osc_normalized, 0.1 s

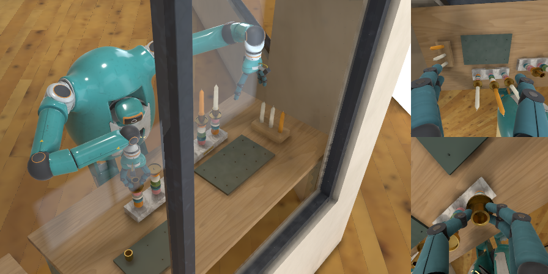R 371 -154 173, 0 0 -100, -54 -84 0, 21, tips 0 -20 145, 12 19 147, -12 18 146. L 445 367 394, 0 0 -100, 0 -100 0, 126, tips 0 75 145, 12 -74 147, -12 -74 147. Base. Camera 1395 -741 1432, -55 50 -67, 67 74 1

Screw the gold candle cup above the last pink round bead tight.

[0.000, 0.000, -0.003, 0.000, 0.000, -0.172, 0.90, 0.000, 0.000, 0.000, 0.000, 0.000, 0.000, 0.000, 0.000, 0.000, 0.000, 0.000, 0.000, 0.000, 0.000, 0.000, -1.00, 0.000, 0.000, 0.000, 0.000, 0.000, 0.000, 0.000, 0.000, 0.000, 0.000, 0.000, 0.000]
